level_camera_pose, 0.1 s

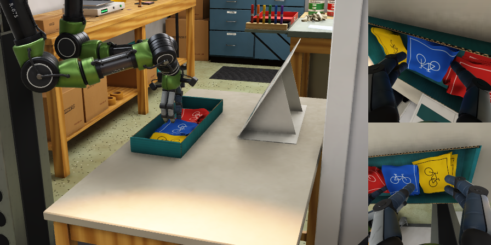R -40 516 1543, 2 100 7, -33 7 -94, 60, tips 0 -39 145, 12 38 147, -12 38 147. L -43 578 1688, 3 89 -46, 30 43 85, 88, tips 0 52 145, 12 -53 146, -12 -53 147. Base. Camera 621, 0 34 94, 100 1 0
R490629636502600507467507406060t500500500i500500500m500500500 L489645672503589454530543585088t500500500i500500500m500500500 B500500500

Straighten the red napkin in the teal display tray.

R490629636502600507467507406058t500502500i500498500m500498500 L489645672502588453529544585092t500504500m500499501
